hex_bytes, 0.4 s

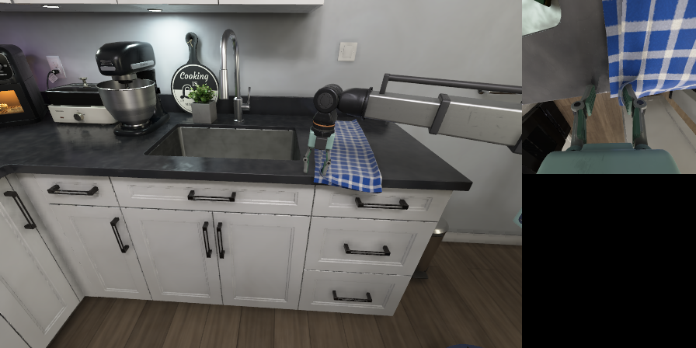R 180 379 697, -4 100 3, 97 5 -22, 46. Base. Camera 1314, 0 50 87, 100 -1 0

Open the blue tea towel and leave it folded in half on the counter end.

8F68497FF7F680892B84E800800800
